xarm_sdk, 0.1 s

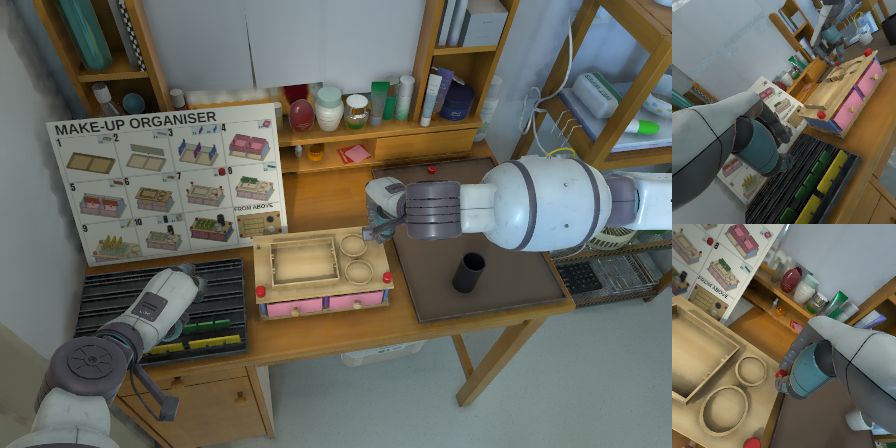R 699 122 856, 8 0 -100, 99 -15 8, 4, tips 21 40 153, 24 73 155, 9 56 79. L 647 506 892, 40 -13 -91, -66 65 -38, 20, tips 21 -38 153, 29 -78 155, 5 -78 154. Base. Camera 223 442 1605, 55 -26 -79, -39 -92 4
right.set_servo_cartesian([699.3, 122.1, 856.4, 175.7, -0.4, 81.4])
right.set_gripper_position(28)
right.move_thumb(20.6, 40.0, 153.1)
right.move_index(24.0, 72.6, 155.2)
right.move_middle(8.9, 56.1, 78.7)
left.set_servo_cartesian([647.2, 506.4, 891.5, -157.4, 9.9, -130.2])
left.set_gripper_position(143)
left.move_thumb(21.1, -37.6, 153.1)
left.move_index(29.3, -77.9, 154.8)
left.move_middle(5.4, -78.2, 154.2)
base.move(0.0, 0.0, 0.0)

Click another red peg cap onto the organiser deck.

right.set_servo_cartesian([699.3, 122.1, 859.4, 175.7, -0.3, 81.3])
right.set_gripper_position(0)
right.move_thumb(22.3, 51.3, 150.1)
right.move_index(25.9, 60.4, 151.2)
right.move_middle(8.9, 56.2, 78.8)
left.set_servo_cartesian([647.1, 506.4, 891.4, -157.4, 9.9, -130.2])
left.set_gripper_position(145)
left.move_thumb(21.1, -37.0, 153.1)
left.move_index(29.3, -78.8, 154.8)
base.move(0.0, 0.1, 0.0)
